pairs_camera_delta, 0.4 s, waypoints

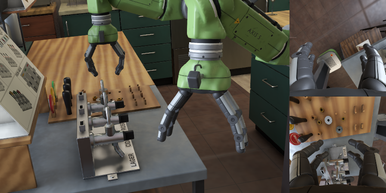R -123 -87 1146, 6 93 37, 100 -7 1, 64, tips 18 -45 147, 18 35 147, -18 35 146, -18 -35 146. L 108 77 668, 0 98 21, -92 -9 38, 126, tips 18 74 147, 18 -74 147, -18 -74 147, -18 74 147. Base. Camera 501, -7 -92 -38

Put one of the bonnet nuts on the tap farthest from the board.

R: position x=+9 y=+48 z=+47 rotation rx=-0.1 ry=-8.9 rz=-4.4 grip=-28 thumb thumb_x=+0 thumb_y=+18 thumb_z=+0 index index_x=+0 index_y=-12 index_z=+0 middle middle_x=+0 middle_y=-12 middle_z=+0 ring ring_x=+0 ring_y=+11 ring_z=+0 | L: position x=+0 y=+0 z=+0 | base forward=+0 left=+0 turn_left=+0.0
